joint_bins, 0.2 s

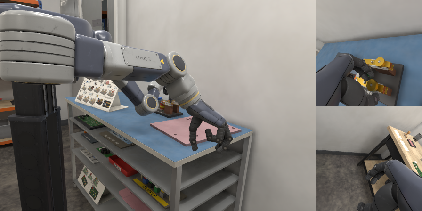R joints 65 97 -94 113 64 -60 58, 493 -241 175, 1 0 -100, 100 0 1, 49, tips 15 14 125, 24 79 126, 6 78 125, -10 40 66, -21 40 60. L joints 11 46 44 87 -49 -83 21, 416 584 114, 0 2 -100, -6 -100 -2, 34, tips 15 -22 124, 24 -72 125, 6 -71 125, -10 -40 66, -21 -39 59. Torso joints 619. Base. Camera 366 -797 428, -2 97 -25, 100 3 4

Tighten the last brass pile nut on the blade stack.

128 128 128 128 128 128 128 131 128 128 128 128 128 128 128 128 128 128 128 128 128 128 128 129 126 128 132 136 129 117 65 128 126 128 128 130 128 128 130 128 128 128 128 128 128 128 128 128 128 128
